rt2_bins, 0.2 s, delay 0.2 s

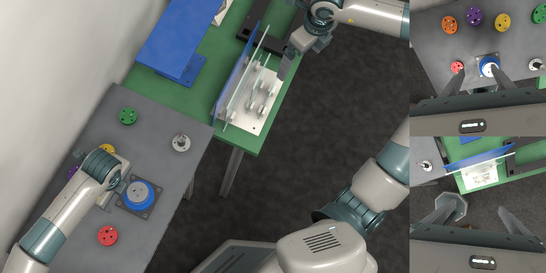R 456 -416 301, 0 0 -100, 0 -100 0, 128. L 525 178 130, 1 0 -100, 34 -94 1, 80. Base. Camera 173 246 1373, 25 -28 -93, -65 -75 5

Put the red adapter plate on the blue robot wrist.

0 128 128 128 128 128 128 0 117 148 109 127 127 138 96 128 128 128
